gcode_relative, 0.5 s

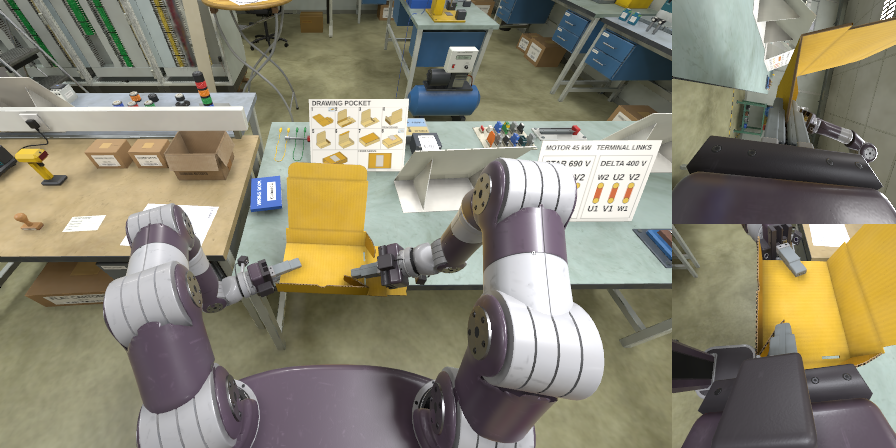R 377 -55 205, 12 82 -56, 97 1 23, 0. L 428 110 162, 42 -91 -1, -1 -1 100, 7. Base. Head 0 50. Camera 19 1 828, 64 0 -77, 0 -100 0

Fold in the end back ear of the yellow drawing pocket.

T1 G91 G1 X20.3 Y-36.8 Z3.9
T2 G91 G1 X0.1 Y-0.5 Z0.0 A0.0 B0.0 C0.0 S0.3
